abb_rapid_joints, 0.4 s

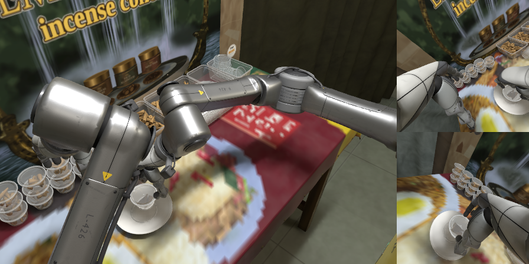R joints 82 22 -56 86 -124 78 -123, 611 156 86, -5 12 -99, 93 37 0, 35, tips 14 16 126, 16 85 127, 7 48 71, -11 45 64. L joints 63 55 -17 120 64 -116 55, 614 278 265, 0 0 -100, -100 0 0, 104, tips 9 10 133, 25 -112 135, 6 -113 135, -11 -113 131. Torso joints 480. Camera 177 414 721, 51 -54 -67, -73 -68 -2
T_ROB_R: MoveAbsJ [82.4,22.0,-56.5,85.7,-124.1,78.3,-122.7], vmax, fine, tool0;
T_ROB_R: g_MoveTo 34.6;
T_ROB_R: Set_thumb [13.7,15.8,125.7];
T_ROB_R: Set_index [16.4,85.2,127.0];
T_ROB_R: Set_middle [6.6,48.0,71.3];
T_ROB_R: Set_ring [-10.8,45.1,63.7];
T_ROB_L: MoveAbsJ [62.8,54.8,-17.0,120.3,64.1,-115.5,54.5], vmax, fine, tool0;
T_ROB_L: g_MoveTo 103.7;
T_ROB_L: Set_thumb [8.8,9.9,133.1];
T_ROB_L: Set_index [24.9,-112.5,134.8];
T_ROB_L: Set_middle [6.5,-112.6,135.3];
T_ROB_L: Set_ring [-11.4,-113.3,131.3];
Set_torso [479.9];

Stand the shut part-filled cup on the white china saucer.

T_ROB_R: MoveAbsJ [81.1,20.2,-56.3,83.5,-125.2,76.6,-124.5], vmax, fine, tool0;
T_ROB_R: g_MoveTo 19.5;
T_ROB_R: Set_thumb [12.6,20.6,124.7];
T_ROB_R: Set_index [17.3,80.6,126.5];
T_ROB_R: Set_middle [6.6,48.1,72.0];
T_ROB_R: Set_ring [-10.7,44.8,64.2];
T_ROB_L: MoveAbsJ [63.0,54.8,-17.0,120.2,64.2,-115.6,54.5], vmax, fine, tool0;
Set_torso [478.7];
